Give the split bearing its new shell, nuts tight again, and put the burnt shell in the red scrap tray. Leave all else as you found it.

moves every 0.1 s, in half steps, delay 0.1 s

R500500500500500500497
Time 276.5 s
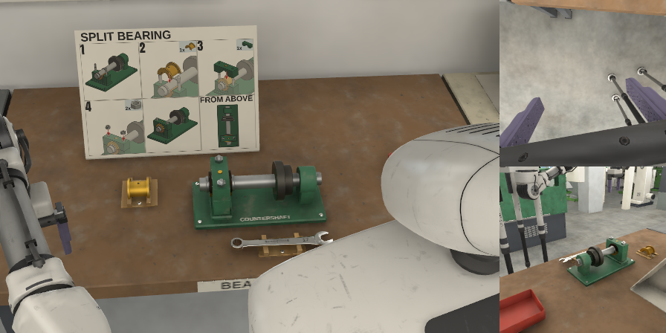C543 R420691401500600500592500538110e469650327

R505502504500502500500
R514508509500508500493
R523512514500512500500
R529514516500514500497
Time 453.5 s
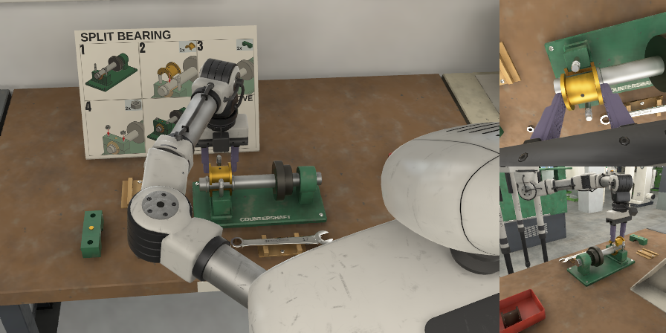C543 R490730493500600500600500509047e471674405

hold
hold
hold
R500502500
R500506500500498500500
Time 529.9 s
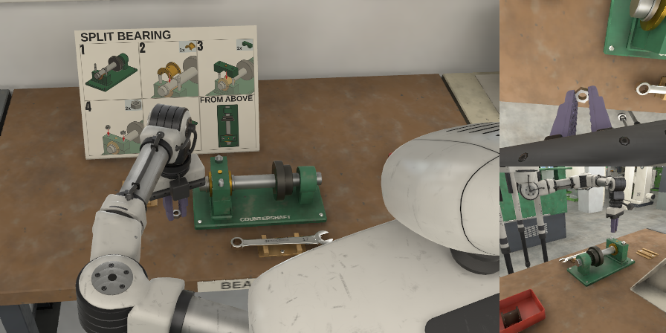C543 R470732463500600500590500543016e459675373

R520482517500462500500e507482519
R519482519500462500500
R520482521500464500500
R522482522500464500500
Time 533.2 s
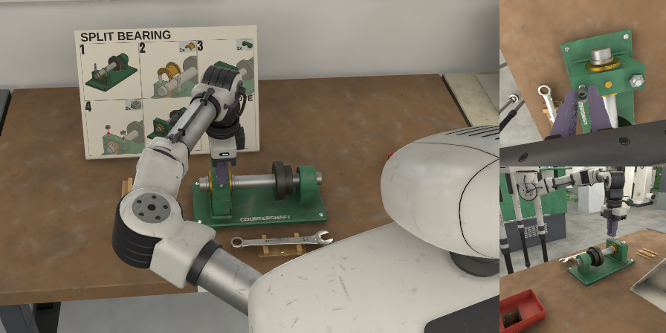C543 R491727484500600500487500599016e468667396

R503504499
R500504500
hold
hold
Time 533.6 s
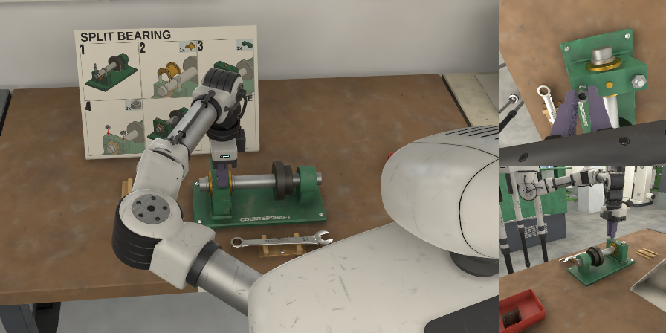C543 R492728484500600500487500599016e468667396

hold
R500502500
hold
R500504500
R500506500
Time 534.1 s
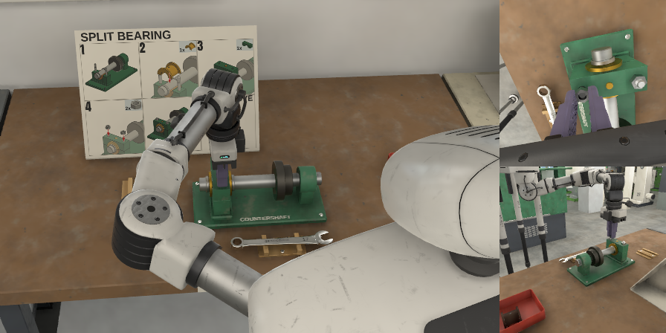C543 R492728484500600500487500599016e468667396

R500506500
R500504500
hold
hold
R500502500500544500500
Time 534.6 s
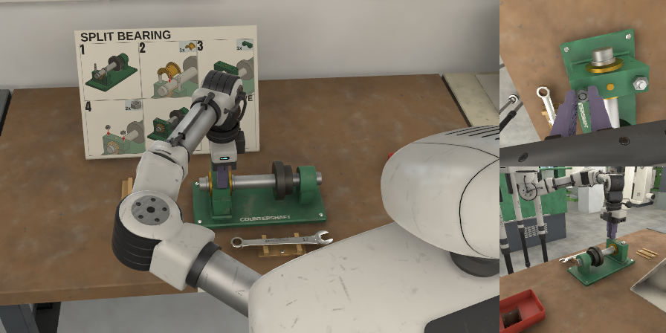C543 R492729484500600500487500599016e468668396

R500502500500586500500e497510501
R500502500500610500500
R500502500500612500500e497510501
R500502500500612500500
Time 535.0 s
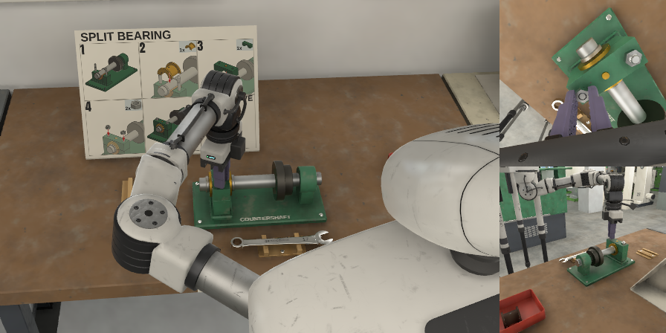C543 R492729484500600500542500591016e467670397

R500502500500612500500e499510502
R500502500500612500500
R499502502500612500500e499510502
R499502502500612500500
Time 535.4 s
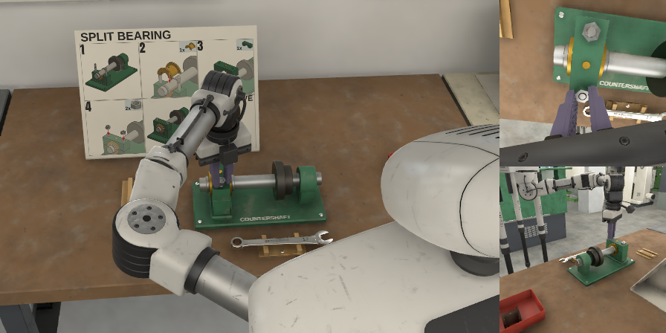C543 R491729483500600500594500535016e467672397

R500502500500612500500e499508502
R499502502500612500500
R499502502500612500500e500508500
R499502502500612500500
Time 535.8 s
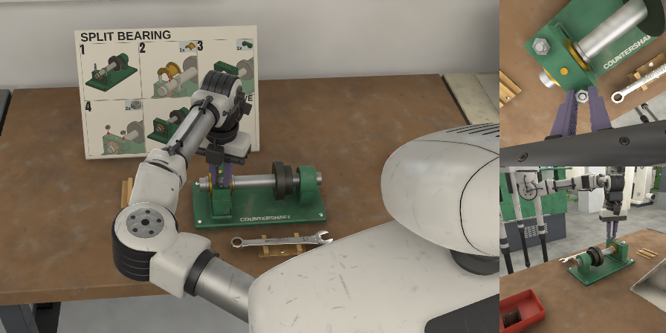C543 R491729483500600500587500451016e467675397

R499502502500612500500e498508499
R499502502500612500500
R501502503500612500500e500506500
R501502503500612500500
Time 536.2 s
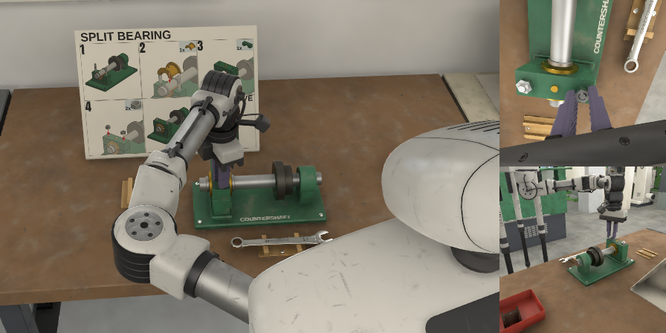C543 R491729484500600499527500404016e466676397

R501502503500612500500e500504500
R501502503501612498500
R502502501501612498500e498504499
R502502501501612498500
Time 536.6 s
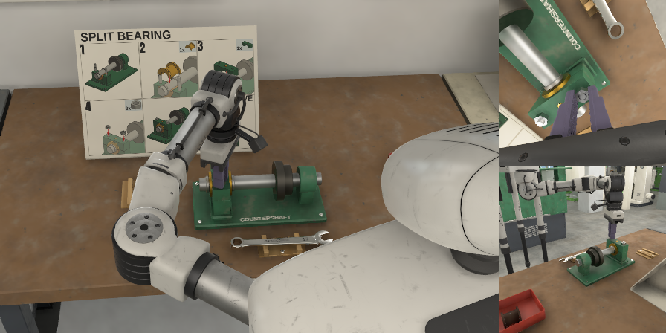C543 R491729484500600500452500412016e466678397

R502502501500612500500e500504500
R502502501500612500500
R502502501500606500500e500504500
R502502501500570500500
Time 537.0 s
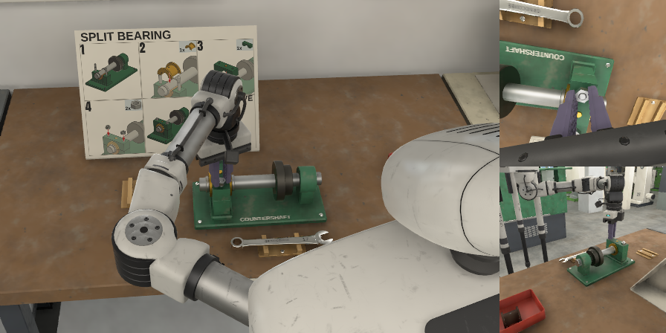C543 R491729484499600500405500470016e466679397

hold
hold
hold
R502502501500500500515
R502502501500500500510
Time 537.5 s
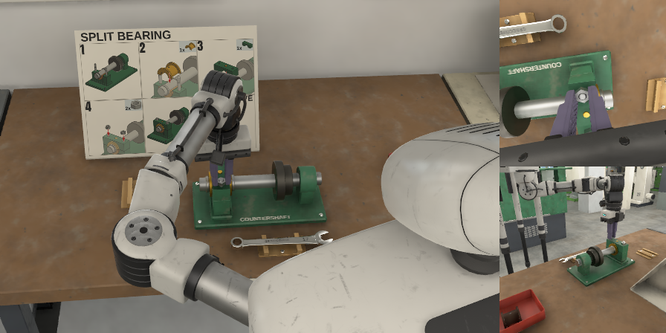C543 R491729484499600500402500482016e466679397

hold
hold
R498500499500476500500
R498500499500432500500e500496500
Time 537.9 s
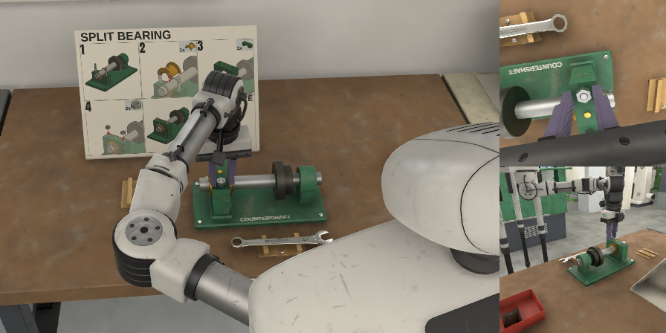C543 R492730484500600500403500478026e466679398

R498500499500398500500
R500498500500386500500e501492498
R500500500500384500500
R500498500500384500500e501490498
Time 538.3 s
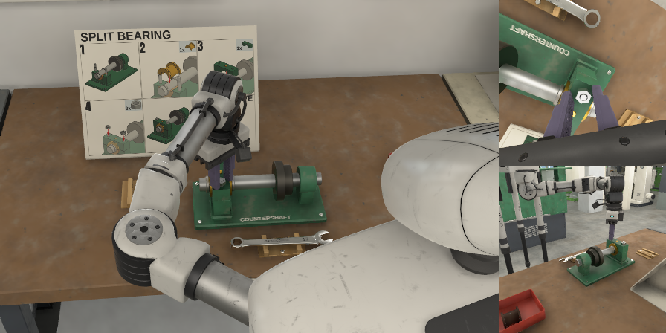C543 R491730484499600500443500418026e467678397

R500498500500384500500
R500498500500384500500e499490497
R500500500500384500500
R500500500500384500500e499490497
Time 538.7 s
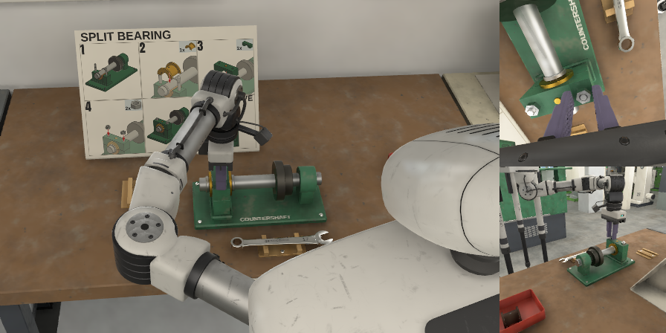C543 R491729484500600500520500402026e466676397

R501502498500384500500
R500500500500384500500e501488498
R500502500500384500500
R500502500500384500500e501488498
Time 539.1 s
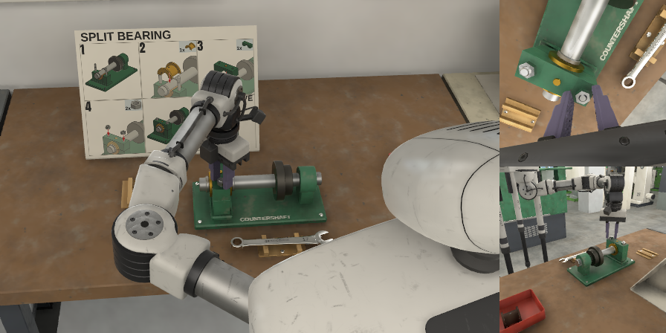C543 R491730484500600500585500447026e467675397

R500500500500384500500
R500498500500384500500e501488498
R500500500500382500500
R500500500500382500500e503486499
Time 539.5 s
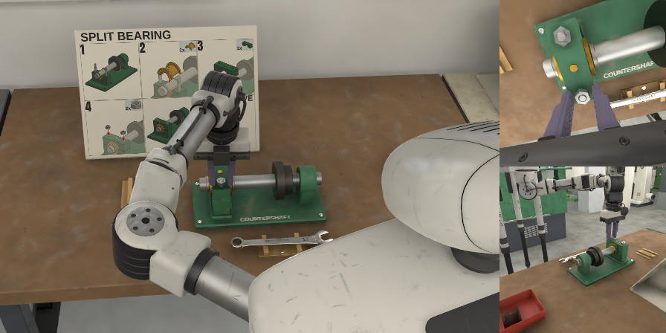C543 R491730484500600500597500524026e467673397

R500502500500384500500
R500500500500384500500e503486499
R500498500500384500500
R500500500500384500500e503484499
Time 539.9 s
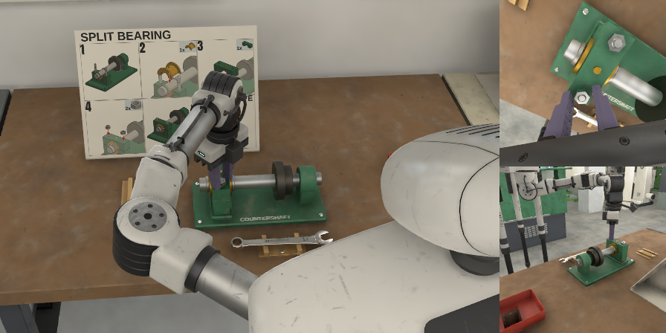C543 R491730484500600500550500587026e467671397

R500500500500384500500
R500500500500384500500e503482499
R500500500500384500500
R500500500500384500500e503482499
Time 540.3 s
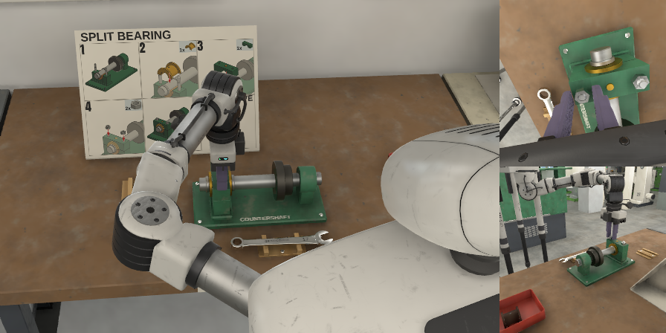C543 R491730484500600500482500598026e468668397

R500500500500408500500
R500498500500450500500
R501500498
hold
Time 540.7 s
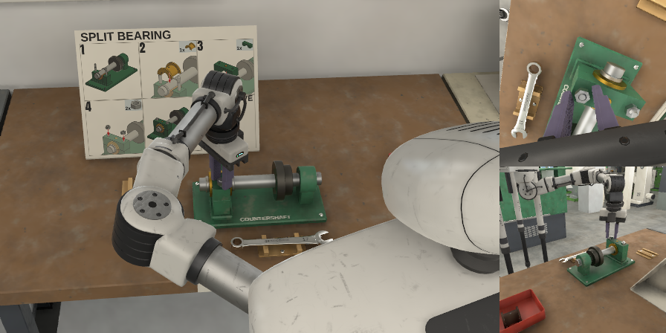C543 R492730484500600500435500576026e468666397

hold
hold
R498500499502500501474
hold
R500500500500500500500
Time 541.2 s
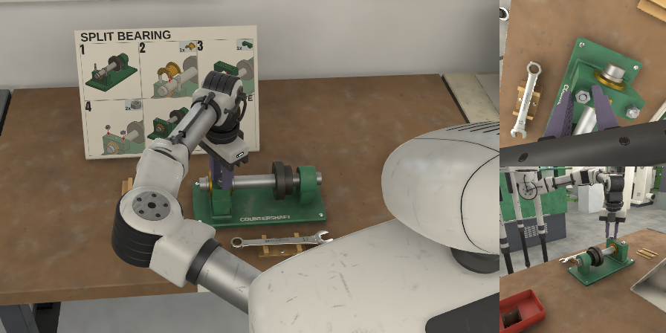C543 R491730484500600500435499576026e468666396

hold
hold
hold
R500500500500524500500
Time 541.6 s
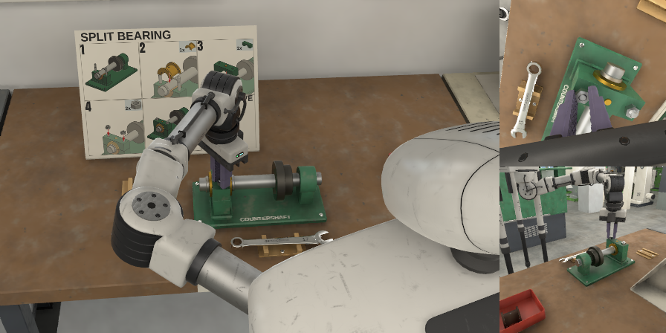C543 R491730484500600500435500576016e468666397

R500500500500568500500e498508499
R500502500500602500500
R500502500500614500500e498514499
R500502500500616500500
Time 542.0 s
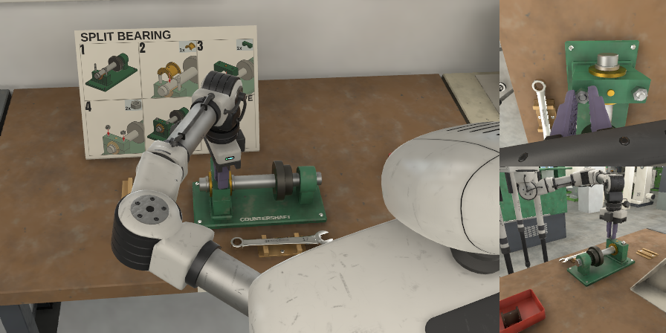C543 R491730484500600500488500599016e467668396

R500502500500616500500e497514501
R500502500500616500500
R500502500500616500500e497512501
R500502500498616499500
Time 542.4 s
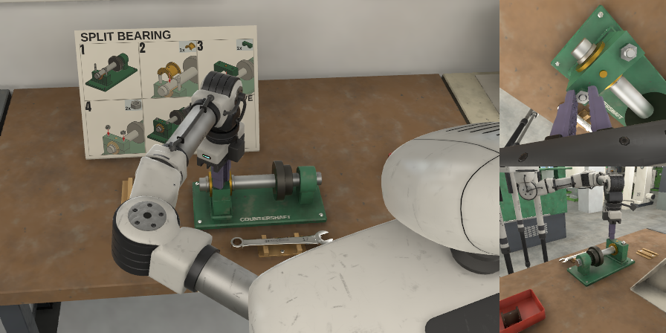C543 R491730484500600500555500583016e467671396

R500502500498616499500e499510502
R500502500500616500500
R500502500500616500500e500508500
R500502500500616500500
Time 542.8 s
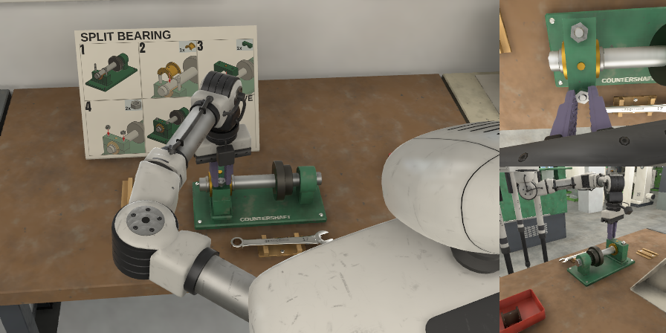C543 R491730484500600500598500518016e467673397

R500502500500616500500e499508502
R500502500500616500500
R500502500500616500500e499506502
R500502500500616500500
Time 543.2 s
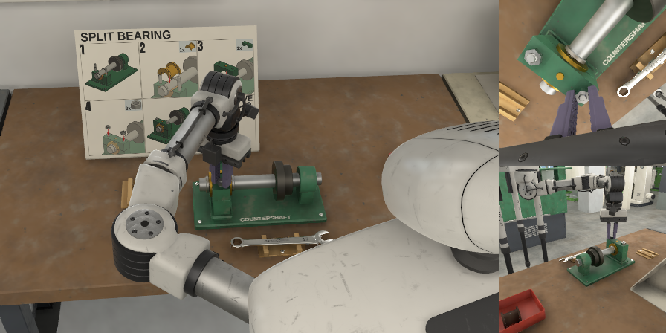C543 R491730484500600500581500441016e466675397

R500502500500616500500e500506500
R500502500500616500500
R500502500500616500500e500506500
R500502500500618500500
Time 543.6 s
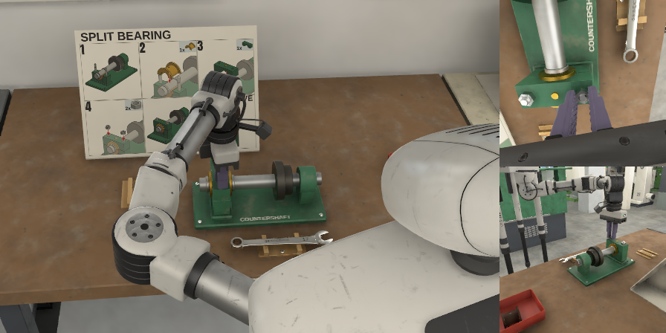C543 R491730484500600500514500401016e466677397

R500502500500618500500e500504500
R500500500500616500500
R500500500500616500500e498504499
R500502500500616500500
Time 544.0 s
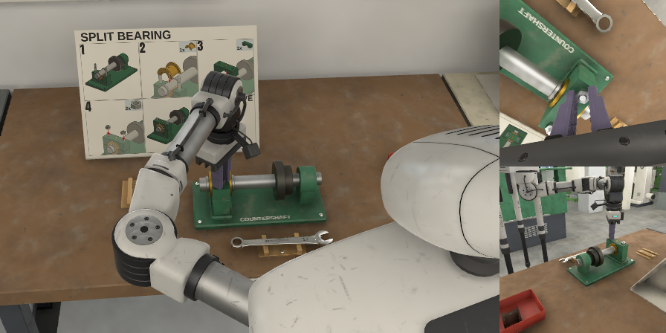C543 R491730484500600500430500428016e466679397

R500502500500616500500e500502500
R500502500500592500500
R500502500500550500500
hold
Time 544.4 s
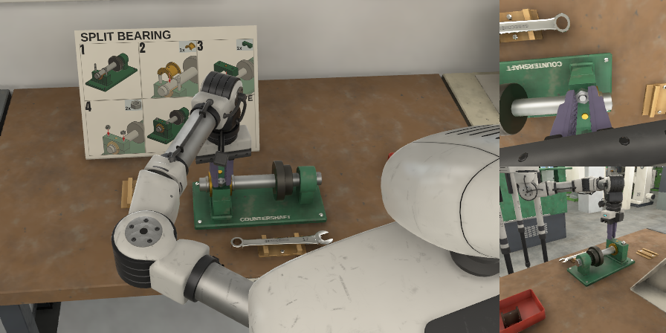C543 R491730484500600500402500480016e466679397

hold
hold
R500502500500500500515
R500502500500500500510
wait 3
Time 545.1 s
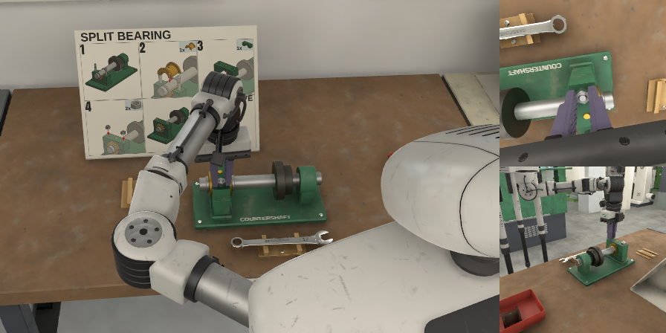C543 R491730484500600500402500483017e466679397

hold
R500498500500476500500
R500498500500432500500e500494500
R500500500500398500500
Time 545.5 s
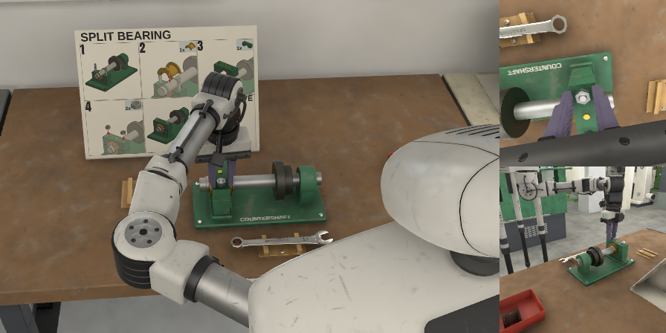C543 R491730484500600500403500478026e466679397

R500500500500386500500e500492500
R500502500500384500500
R500500500500384500500e501490498
R500500500500384500500
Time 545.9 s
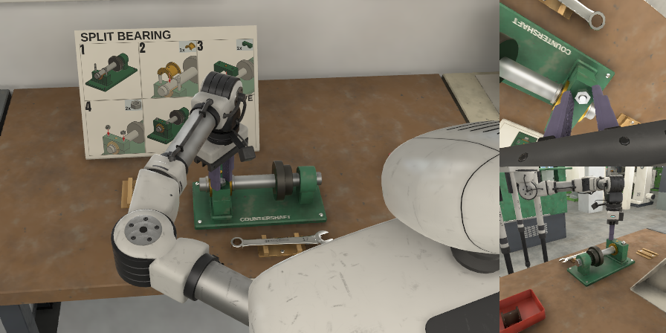C543 R491730484500600500452500412026e466678397

R500498500500384500500e501490498
R500498500500384500500
R500500500500384500500e500490500
R500500500500384500500
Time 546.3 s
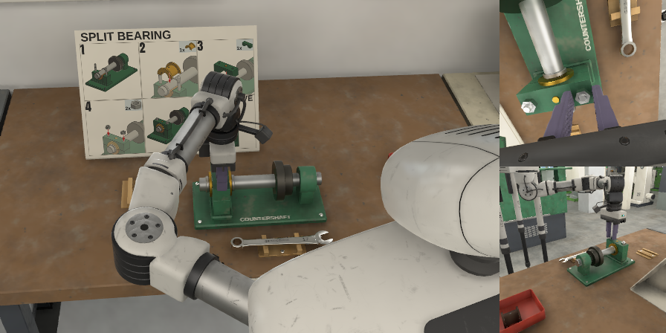C543 R491730484500600500530500405026e466677397

R499500502500384500500e500488500
R500502500500384500500
R499500502500384500500e502488501
R500500500500384500500
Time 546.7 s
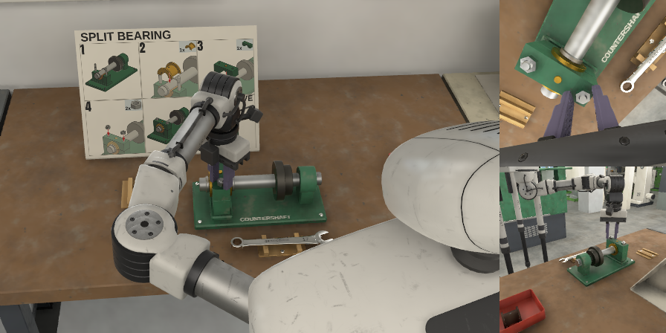C543 R491730484500600500589500455026e466675397

R500500500500382500500e502488501
R501500498500384500500
R498500499500384500500e501488498
R500500500500384500500
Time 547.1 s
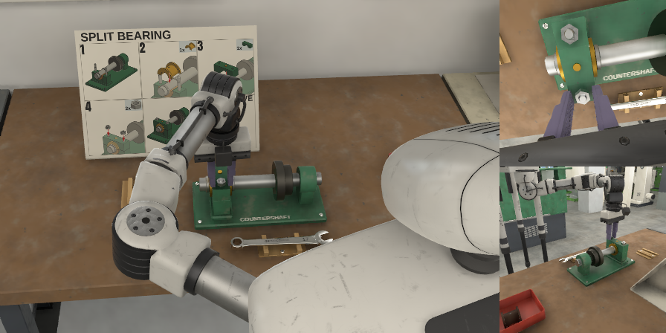C543 R491730484500600500594500534026e467673397

R500500500500384500500e502486501
R502500501500384500500
R500498500500384500500e503484499
R500500500500384500500
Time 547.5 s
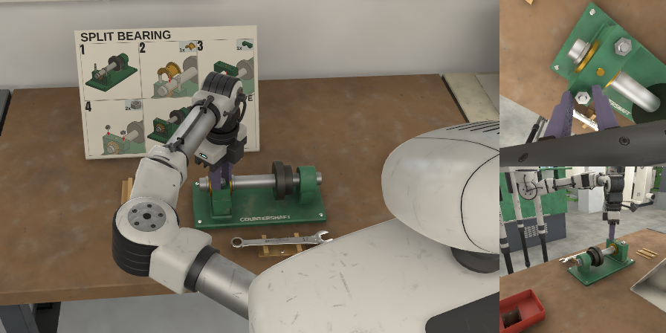C543 R491730484500600500550500587026e467671397

R500500500500384500500e503484499
R500500500501384498500
R500498500500384500500e503480499
R500500500500408500500
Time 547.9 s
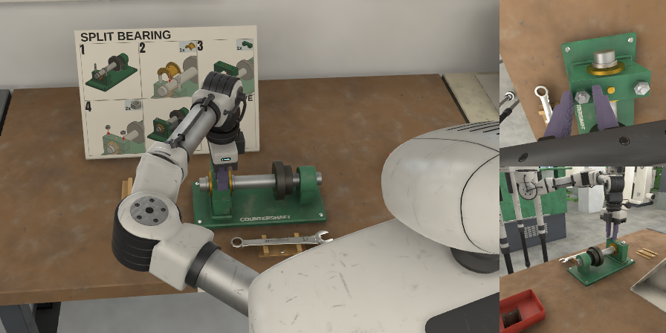C543 R491730484500600500472500596026e467668397

R502500501500450500500
hold
R500500500
R500500500500500500474
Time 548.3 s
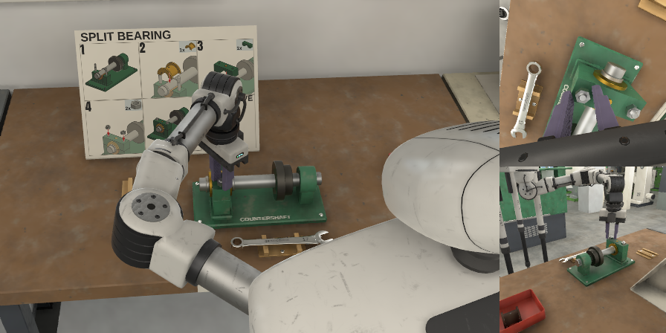C543 R492730484500600500435500576026e468667397

hold
R500500500
hold
hold
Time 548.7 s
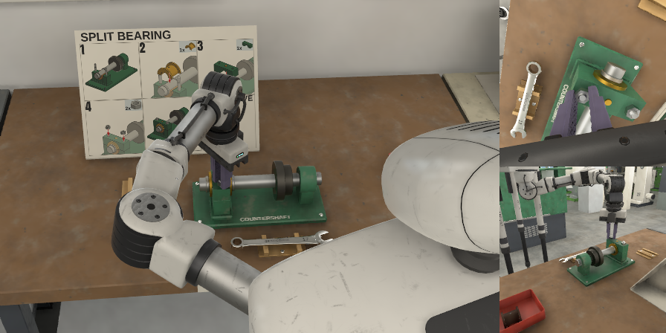C543 R492730484500600500435500576016e468667397

hold
R500500500500524500500
R500500500500568500500e498506499
R500500500502602501500
R500500500502614501500e498512499
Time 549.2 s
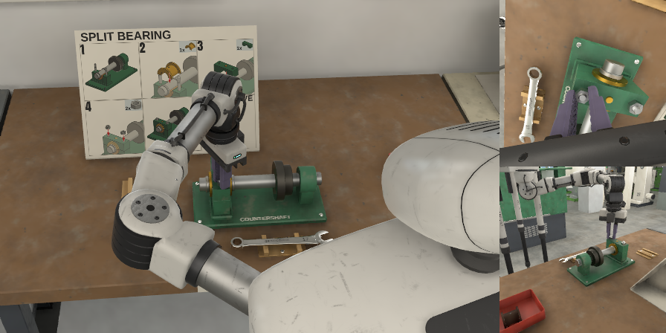C543 R492730484500600500451500587016e468668397

R500500500500616500500
R500500500500616500500e499512502
R498500499500616500500
R498500499500616500500e498510499
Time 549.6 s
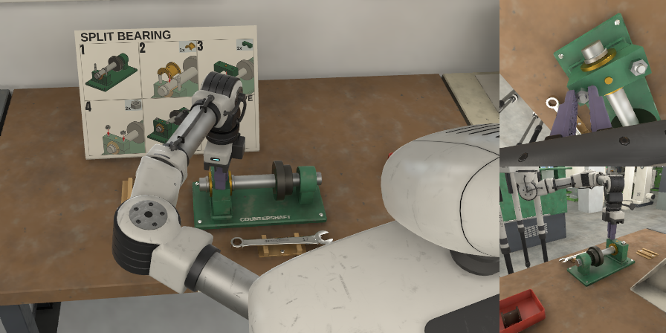C543 R492730484500600500528500596016e467671397

R500500500500616500500
R500500500500616500500e497508501
R499500502500616500500
R499500502500616500500e500508500
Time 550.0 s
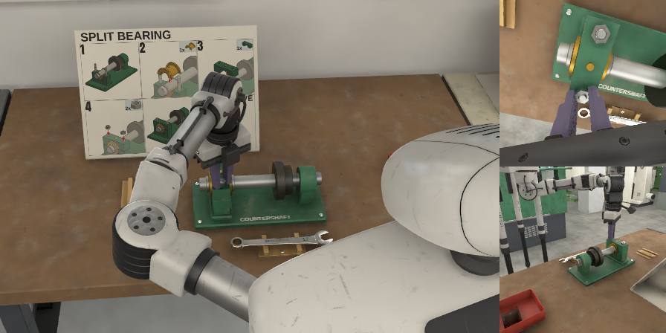C543 R491730483500600500593500537016e467673397

R499500502500616500500
R499500502500616500500e498508499
R499500502500616500500
R499500502500616500500e498504499
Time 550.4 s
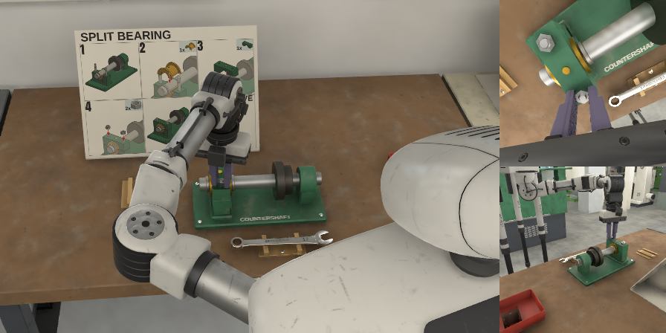C543 R491730484500600499595500468016e466675397

R499500502501616498500
R502500501501618498500e500506500
R502500501500618500500
R502500501500616500500e500504500
